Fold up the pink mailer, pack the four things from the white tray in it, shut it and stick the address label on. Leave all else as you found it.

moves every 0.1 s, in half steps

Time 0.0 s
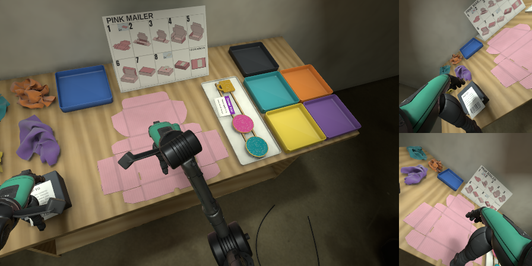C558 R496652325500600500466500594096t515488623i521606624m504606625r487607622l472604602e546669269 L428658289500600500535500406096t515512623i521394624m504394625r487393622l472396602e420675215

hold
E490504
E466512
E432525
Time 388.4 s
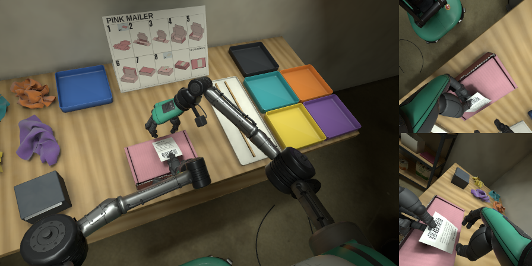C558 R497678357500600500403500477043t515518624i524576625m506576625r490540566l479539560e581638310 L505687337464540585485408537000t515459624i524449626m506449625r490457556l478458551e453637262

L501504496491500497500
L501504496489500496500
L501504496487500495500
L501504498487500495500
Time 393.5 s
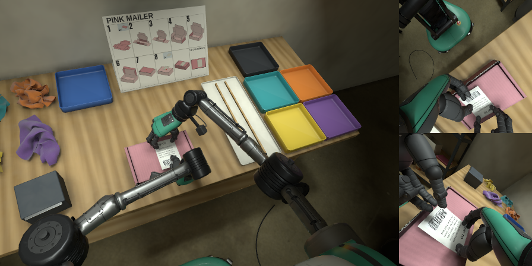C558 R498695356500600500408500461044t515517624i524576625m506576625r490540566l479539560e573641307 L507685332468555577478417551014t515468624i523438625m506439625r490460566l479461559e453636263

L506486483m500499500
L506488483
L507488486
L507488488
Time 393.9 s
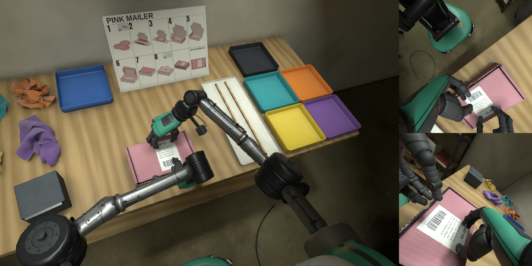C558 R498695356500600500408500461044t515517624i524576625m506576625r490540566l479539560e573641307 L508682329468555577478417551014t515468624i523438625m506438625r490460566l479461559e452635262

L503492491
hold
hold
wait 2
R500506500 L490486481t500503500i500497500m500497500
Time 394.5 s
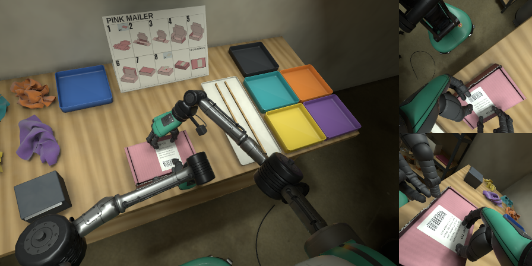C558 R498695356500600500408500461044t515517624i524576625m506576625r490540566l479539560e573641307 L509682328468555577478417551014t515468624i523438625m506438625r490460566l479461559e452635262

R500508500 L480472463t500509500i500492500m500492500
L461468456502502501500t500514500i500487500m500487500
R500508500m500502501 L449478460503506503500t500517500i500484500m500484500
Rt500501501 L444482462503508503500t500518500i500483500m500483500
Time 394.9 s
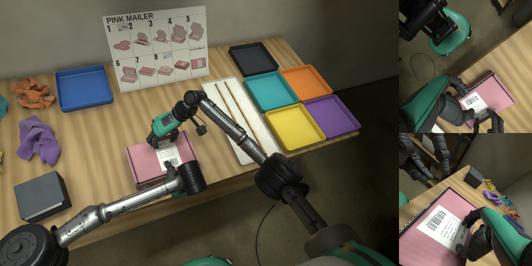C558 R498695356499600500408499461044t515517624i524576625m506576625r490540566l479539560e573641307 L502676320469554578480416550041t515481625i523425625m506425625r490460566l479461559e443633257

L445482463504508501500t500518500i500482500m500482500
L447482465504508501500t500518500i500483500m500482500
L445482465504508501500t500515500m500485500
R502502501 L445480465504508501500i500492500
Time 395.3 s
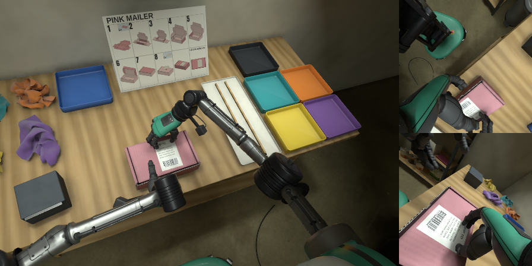C558 R498695356500600500408500461044t515517625i524576625m507576625r490540566l479539560e573641307 L491673312474551582484414549086t515504625i523404625m506403626r490460566l479461559e432631246

R503494499500500500500 L445480465506508502500i500495500
R504486489 L445482463506508502500
R508480477 L445482463504508501500
R512486468m500499499e547516505 L446482461504508501500
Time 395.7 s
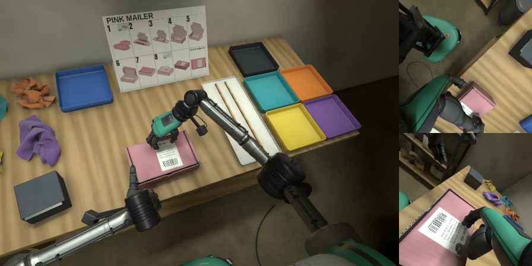C558 R498692354500600500408500461044t515518625i524576625m507578626r490540566l479539560e577643307 L480669305478548585488412546093t515507624i523399625m506399626r490460566l479461559e423628231

R516496463m500498499 L451482465503508503500
R512506466 L468488477
R511510476
R507512488 L499500502500500500500
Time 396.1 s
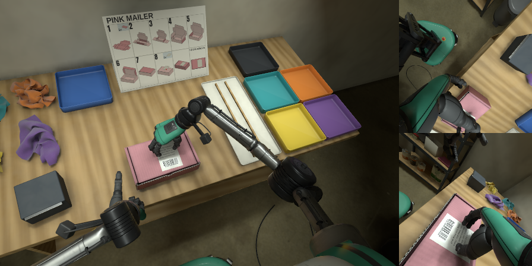C558 R501693347500600500408500461043t515518625i524576625m506576625r490540566l479539560e585647307 L473666300481546587491411545093t515507624i523399625m506399626r490460566l479461559e419626220

R503512497
R501510498
R499508497
R501508498
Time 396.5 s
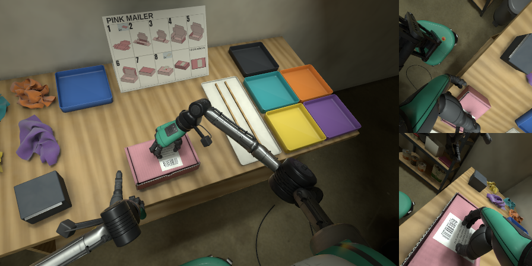C558 R501695347500600500408500461043t515518625i524576625m506576625r490540566l479539560e586648307 L473666300481546587491411545093t515507624i523399625m506399626r490460566l479461559e419626221

R500510500t500500499
hold
R500510500 L500500500
hold
Rm500501501
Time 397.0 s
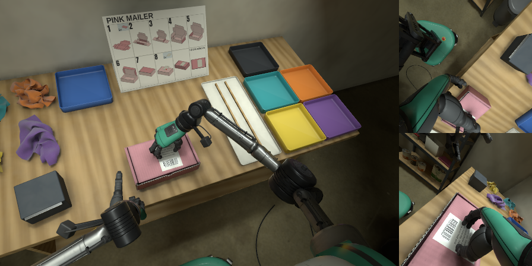C558 R501695346500600500408500461044t515516624i524576625m507575625r490540566l479539560e586648306 L473666300481546587491411545093t515507624i523399625m506399626r490460566l479461559e419626221

hold
hold
hold
Rt500502500
hold
Rt500503501m499502502 L499500504
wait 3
Rm500503501
R502510501
R502502501
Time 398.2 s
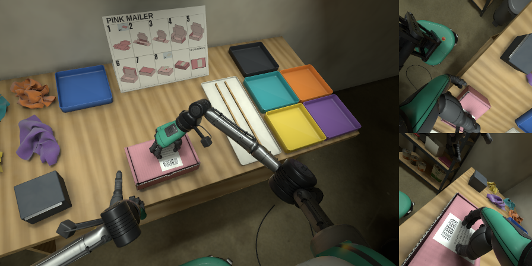C558 R501695346500600500408500461043t515517625i524576625m506576625r490540566l479539560e586648306 L473666300481546587491411545093t515507624i523399625m506399626r490460566l479461559e419626221

R500494500
R503486491t501501499
R510480478t500499499m500501500
R516486468m500499499
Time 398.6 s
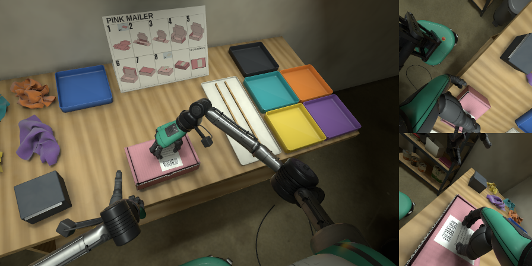C558 R502693345500600500408500461043t515519624i524576625m506578626r490540566l479539560e589648307 L473666301481546587491411545093t515507624i523399625m506399626r490460566l479461559e419626221

R518494464m500498499
R516502468
R512508474
R506512485
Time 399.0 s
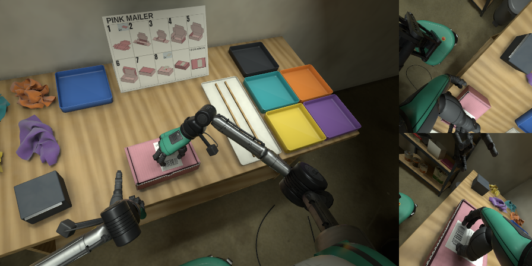C558 R505693338500600500408500461043t515518624i524576625m506576625r490540566l479539560e595651305 L473666301481546587491411545093t515507624i523399625m506399626r490460566l479461559e419626221

R502514494
R500512500
R500510500
R500508500 L500500500
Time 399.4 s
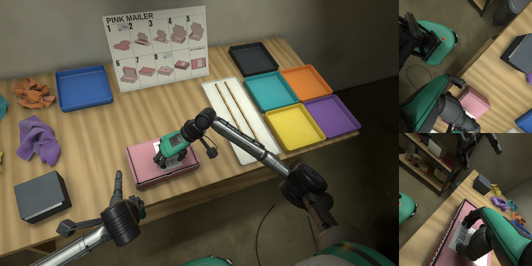C558 R505695337500600500408500461043t515518624i524576625m506576625r490540566l479539560e596652305 L473666301481546587491411545093t515507624i523399625m506399626r490460566l479461559e419626221

R500508500
R500508500
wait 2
Rt500500501
Rm501501501
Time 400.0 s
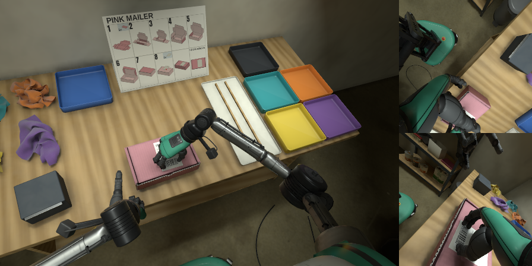C558 R505695337500600500408500461043t515518624i524576625m506575625r490540566l479539560e595652304 L473666300481546587491411545093t515507624i523399625m506399626r490460566l479461559e419626221

hold
hold
Rm500502501
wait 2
R502506501t500499500
R502504501
R500504500
R498504499t499499499
R496504499m500503500
R495504496
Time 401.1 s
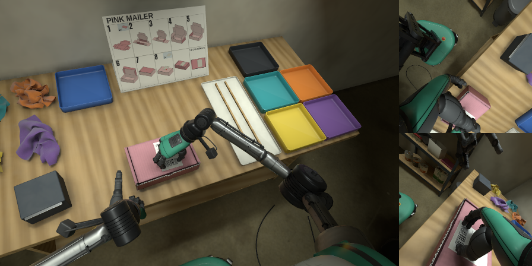C558 R505695337500600500408500461043t515517624i524576625m506575625r490540566l479539560e595652304 L473666301481546587491411545093t515507624i523399625m506399626r490460566l479461559e419626221

R493504495m500504501
R493502495t500501500
hold
hold
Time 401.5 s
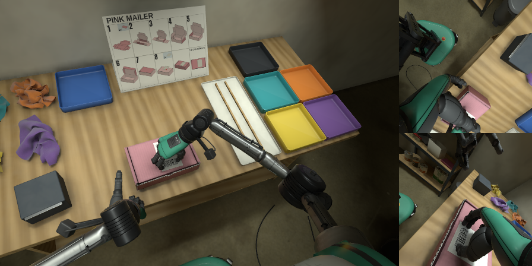C558 R504695337500600500408500461043t515517624i524576625m506576625r490540566l479539560e594652304 L473666301481546587491411545093t515507624i523399625m506399626r490460566l479461559e419626221

hold
R502502501t500505501i500495500m500496501
R506502502t500511500i500489500m500490500
R508504503t500511500i500488500m500488500
R509504503t500505500i500496500m500494500
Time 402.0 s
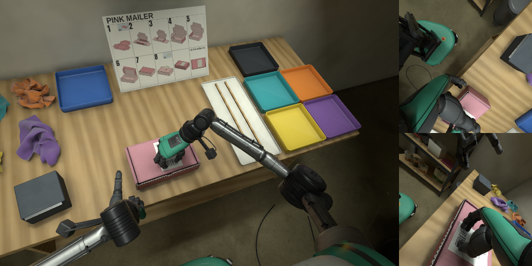C558 R505695337500600500408500461024t515526624i524565625m506566625r490540566l479539560e595652304 L473666300481546587491411545093t515507624i523399625m506399626r490460566l479461559e419626221

Rt501512497i499496498m500496498r500500499l500500498
R501504503t503523493i499490497m499491496r500500497l500500497
R497502508t504529488i498486495m499487494
R494500515t502521491i499489497m500490496r500500497l501500497
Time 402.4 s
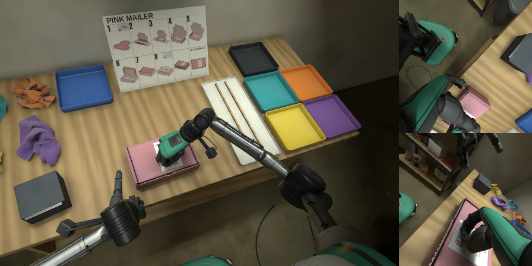C558 R505696338500600500408500461000t517548617i522557622m505555620r490540563l479539557e595652304 L473666301481546587491411545093t515507624i523399625m506399626r490460566l479461559e419626221

R492498521t501510496i499493498m500494499r500500497
R490498522t501506498m500497500r500500497l501501498
R492498523t499485506i501506502m500507504r500500504l499500504
R492498523t498483506i501505502m501508504r500499503l500499503
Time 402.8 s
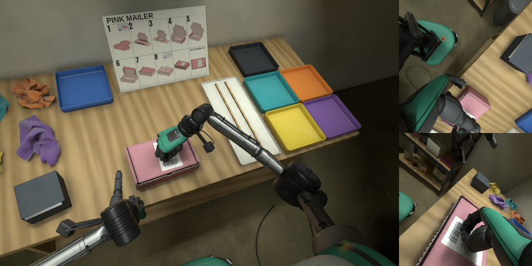C558 R503696343500600500408500461000t516543621i523558624m506557623r490540563l479539557e590651305 L473666301481546587491411545093t515507624i523399625m506399626r490460566l479461559e419626221

R491498524r500500502
R489500524i501503502r500500502l500500501
R489500524t500498501m500502501
R489502524i500502501m500502501
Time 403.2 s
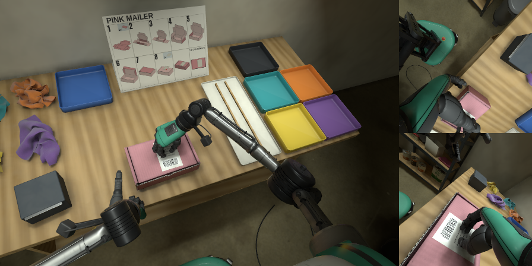C558 R501695347500600500408500461015t515532624i524561626m507562625r490539566l479539559e585648306 L473666300481546587491411545093t515507624i523399625m506399626r490460566l479461559e419626221

R488502526r500501500
R490502526m500500501r500501500
R490504526m500499500
R491504524
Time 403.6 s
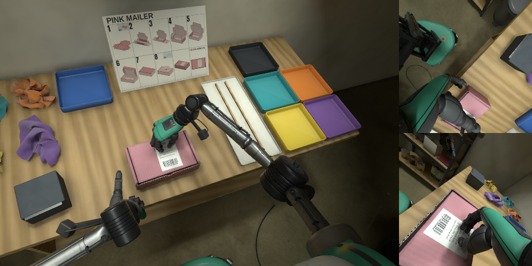C558 R499695352500600499408500461014t516532625i524562626m507561625r490540566l479539559e579645307 L473666300481546587491411545093t515507624i523399625m506399626r490460566l479461559e419626221

R491504524
R491504524
Rt498499500m500501500
R497504508
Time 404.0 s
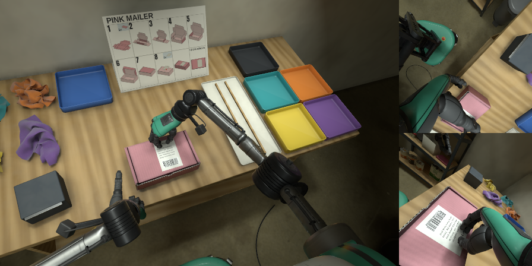C558 R497695356500600499408500461014t516532624i524562626m507561625r490540566l479539559e572641307 L473666300481546587491411545093t515507624i523399625m506399626r490460566l479461559e419626221

hold
Rt498499500i500500499
Rt498496500i500502499m500503500
R500494500t498489499i500508499m500509500
R501484498t498482499i500513500m500516500
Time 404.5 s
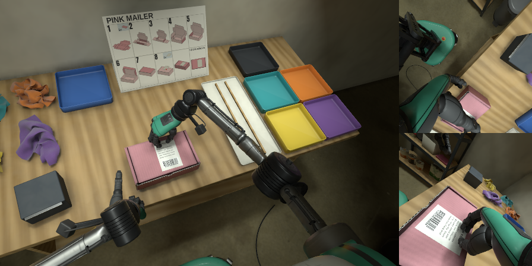C558 R497694356500600500408500461021t514529624i524565625m507565625r490540566l479539559e572641307 L473666301481546587491411545093t515507624i523399625m506399626r490460566l479461559e419626221

R501476498t500481500i500516501m500518500
R502474501t501483500i500517500m500516500
R502474501t501485501i500517500m500515500
R503472499t501485500i500517500m500516500
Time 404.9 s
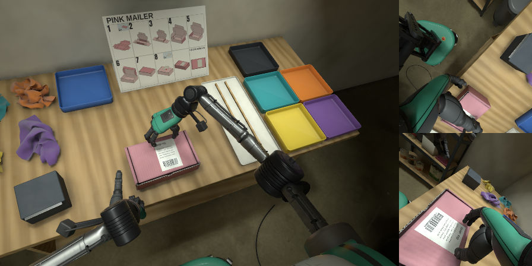C558 R497690356500600500408500461065t514507624i524586625m507587625r490540566l479539559e574640308 L473666301481546587491411545093t515507624i523399625m506399626r490460566l479461559e419626221

R516460497499510502500t501485500i500515500m500517500e549500512
R532444495500522504500t500486499i500514499m500514500 Le498494499
R548442490500528506500
R552444485499530508500t500496499
